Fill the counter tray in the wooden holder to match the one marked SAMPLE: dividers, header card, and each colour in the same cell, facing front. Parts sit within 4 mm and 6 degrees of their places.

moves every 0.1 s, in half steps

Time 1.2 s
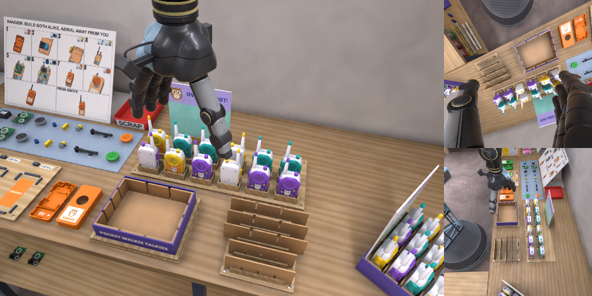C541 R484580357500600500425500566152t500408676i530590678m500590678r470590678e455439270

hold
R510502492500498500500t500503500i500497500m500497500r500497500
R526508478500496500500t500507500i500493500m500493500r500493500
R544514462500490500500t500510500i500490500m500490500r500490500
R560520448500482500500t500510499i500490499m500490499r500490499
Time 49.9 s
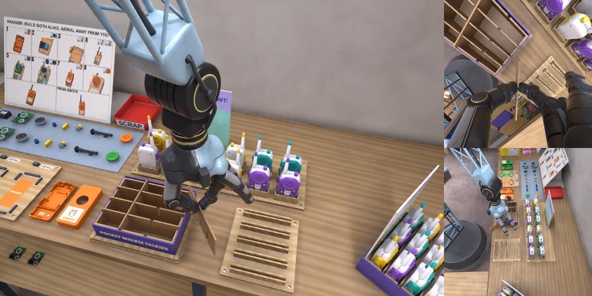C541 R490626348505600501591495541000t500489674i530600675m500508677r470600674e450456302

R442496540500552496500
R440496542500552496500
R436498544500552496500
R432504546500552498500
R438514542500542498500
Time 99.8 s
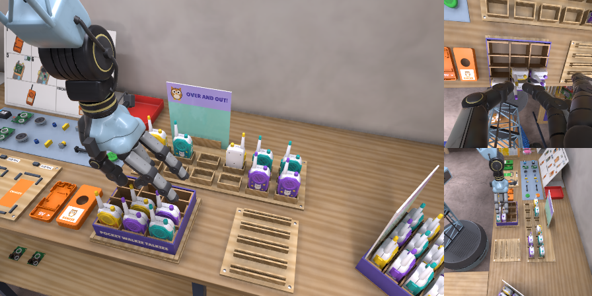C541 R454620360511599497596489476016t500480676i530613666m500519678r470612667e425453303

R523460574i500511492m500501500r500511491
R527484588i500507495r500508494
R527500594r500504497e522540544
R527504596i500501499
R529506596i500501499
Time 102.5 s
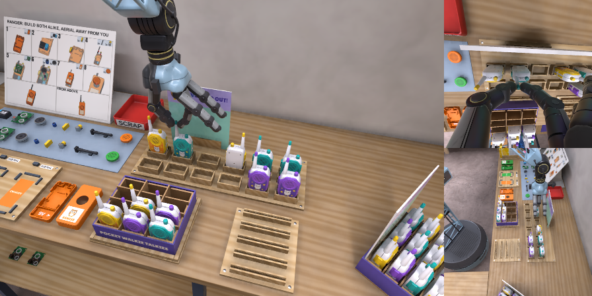C541 R470626417510599497597489476005t500485676i530625657m500514679r470624657e436486332

R500492498t500515493i500494505m500477488r500494505
R500472498t500524486i500493506m500463477r500493506
R498446498t500526485i500492506m500460474r500492506
R492420490t500527486i500492506m500459475r500492506
R484408474t500526486i500492506r500492506
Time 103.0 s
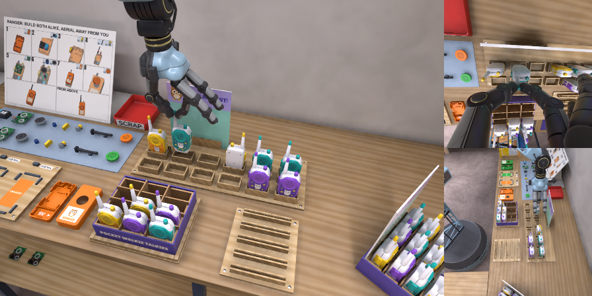C541 R470616417510599498597490476001t500488675i530616664m500512677r470615664e435480327

R470422448i500492505r500492505
R453448426i500492505r500492505
R443476414i500492505r500492505
R441492410i500492505r500492505
R439498408i500492505r500492505e476448446
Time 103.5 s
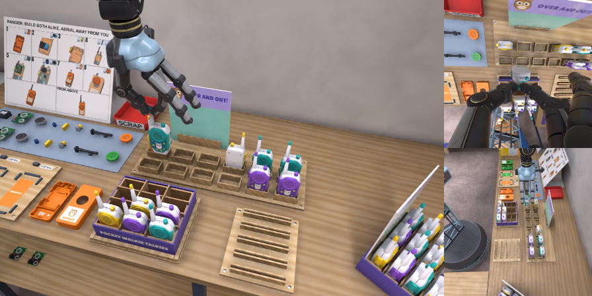C541 R457604397510599498597489476001t500488675i530603672m500512677r470603672e426461312

R439498408i500493504r500493504e478450446
R441496406e474454446
R443498406
R453502404
R463510408
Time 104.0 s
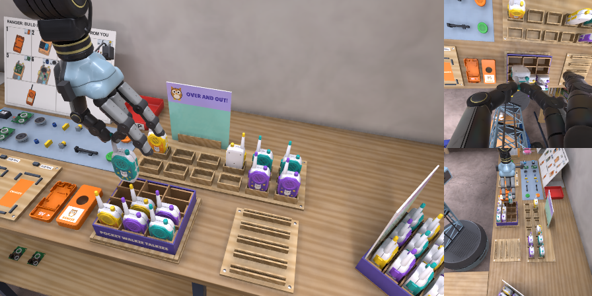C541 R442603372511599498596489476001t500488675i530597676m500512677r470597676e420448297

R480522436
R490532468
R498526490
R500512498
R500502500
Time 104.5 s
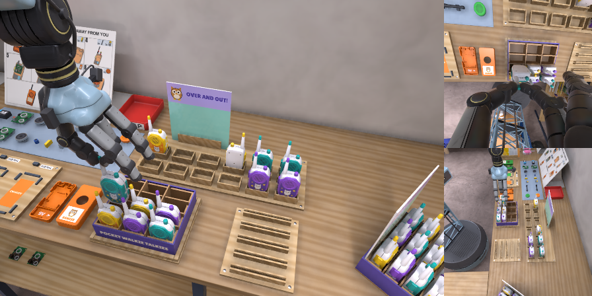C541 R439609363510599498596489476001t500488675i530597676m500512677r470597676e418448295

hold
hold
hold
hold
R498504498
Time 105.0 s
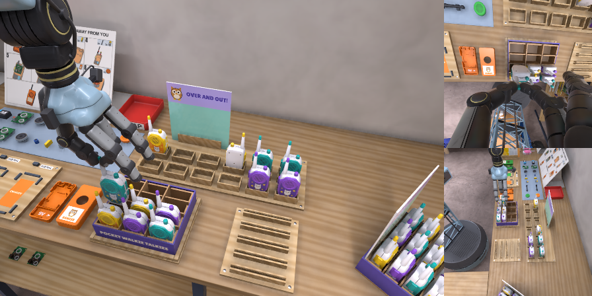C541 R439609363510599497597489476001t500488675i530597676m500512677r470597676e418448296

R496508498498500498500
R498510498
R498510500
R500514498
R500518498
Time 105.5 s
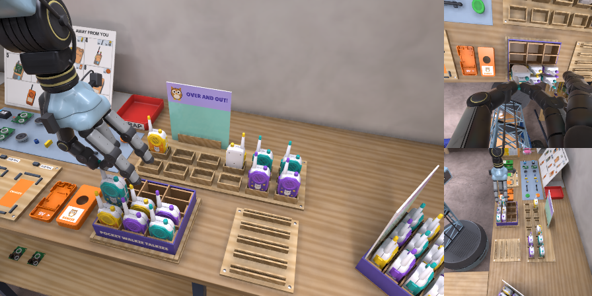C541 R438612362511599497596488476001t500488675i530597676m500512677r470597676e417449298

R500524500
R500530502
R500534500
R500534500
R500532500
